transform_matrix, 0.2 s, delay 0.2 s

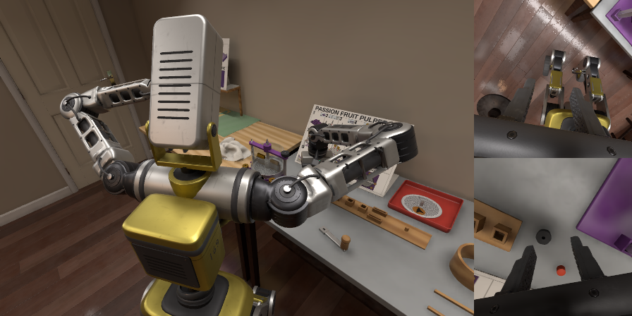R 455 -276 93, 0 0 -100, -19 98 0, 48. L 246 174 323, 0 0 -100, -4 -100 0, 48. Base. Camera -339 -269 704, 78 31 -54, 31 -95 -10
right matrix: -0.982 -0.188 -0.001 0.455 -0.188 0.982 0.001 -0.276 0.001 0.001 -1.000 0.093; gripper: 0.048
left matrix: 0.999 -0.041 0.001 0.246 -0.041 -0.999 -0.002 0.174 0.001 0.002 -1.000 0.323; gripper: 0.048
base: 0.000 0.000 0.000

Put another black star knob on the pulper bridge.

right matrix: -0.860 -0.511 0.005 0.469 -0.511 0.860 0.000 -0.294 -0.004 -0.003 -1.000 0.046
